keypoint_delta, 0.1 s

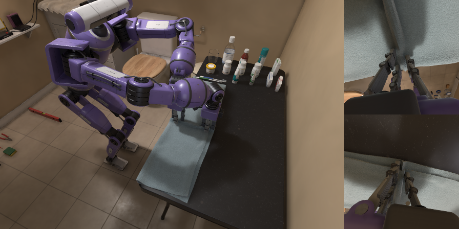R 189 806 672, 0 100 0, -37 0 -93, 20. L 26 806 736, 0 100 0, -37 0 -93, 22. Camera 833, 0 72 69, 100 0 0

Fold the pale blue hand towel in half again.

R500502499498500495502500505 L501502501501500506495500494
